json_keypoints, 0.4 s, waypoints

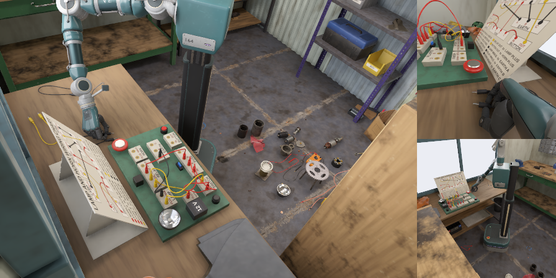R 406 -277 776, -10 46 -88, 98 21 0, 2, tips 18 34 106, 18 58 107, 6 43 74, -10 41 65, -21 39 59. Base. Camera 1211 182 1791, -67 -3 -74, -19 97 14
{"arm": {"points": [417.8, -332.4, 882.1, 395.6, -279.5, 776.2, 416.9, -274.9, 776.2], "thumb": [17.7, 33.6, 105.8], "index": [18.5, 57.5, 107.4], "middle": [6.5, 43.3, 73.5], "ring": [-9.9, 40.5, 65.3], "little": [-21.4, 39.1, 59.2]}, "base": [0.0, 0.0, 0.000]}

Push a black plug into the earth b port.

{"arm": {"points": [418.3, -330.8, 880.4, 397.0, -277.6, 774.6, 416.5, -273.4, 774.6], "thumb": [17.9, 37.3, 104.3], "index": [18.7, 54.2, 105.8], "middle": [6.5, 43.3, 68.9], "ring": [-9.9, 40.6, 60.8], "little": [-20.4, 39.1, 56.2]}}
